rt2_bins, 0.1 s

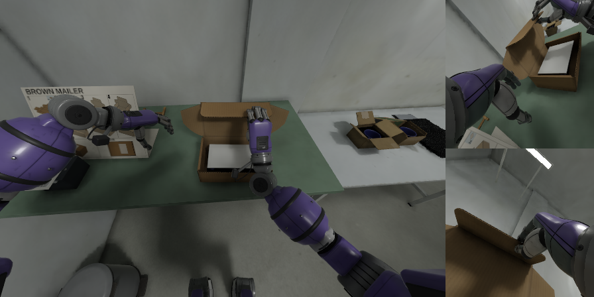R 528 -87 1069, 100 9 -3, 3 1 100, 0, tips 15 41 123, 20 53 124, 4 53 124, -12 53 122. L 485 217 997, 12 -12 -99, -70 70 -17, 73, tips 15 -3 124, 21 -91 125, 4 -91 125, -12 -91 122. Base. Head 0 51. Camera 134 0 1371, 63 0 -77, 0 -100 0

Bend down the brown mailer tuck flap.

0 128 128 123 127 124 129 255 128 128 128 128 129 128 128 128 128 128 128 128 128 128 128 128 128 128 60 128 128 128 128 128 128 128 128 128 128 128 128 128 128 128 128 128
